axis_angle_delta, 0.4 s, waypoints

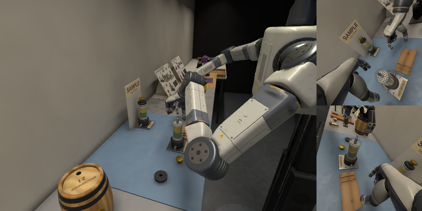R 470 -204 133, -13 12 -98, 64 77 1, 41, tips 15 8 125, 15 85 126, 6 43 74, -10 40 66, -21 39 60. L 456 11 219, 0 1 -100, -87 49 0, 80, tips 15 1 125, 24 -94 126, 6 -94 125, -10 -40 66, -22 -39 59. Base. Camera 283 722 608, 32 -85 -42, -94 -34 -4

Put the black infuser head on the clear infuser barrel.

right position: 0.0 0.0 0.0; gripper: 4.1; thumb: 0.0 0.0 0.0; index: 0.0 0.1 0.0; middle: 0.0 0.0 0.0; ring: 0.0 0.0 0.0; little: 0.0 0.0 0.0
left position: 1.1 13.7 -4.2; rotation: 0.14 -0.01 -0.99 0.5; gripper: 8.0; thumb: 0.0 -0.1 0.0; index: 0.0 0.1 0.0; middle: 0.0 0.0 0.0; ring: 0.0 0.0 0.0; little: 0.0 0.0 -0.1
base: 0.0 0.0 0.0
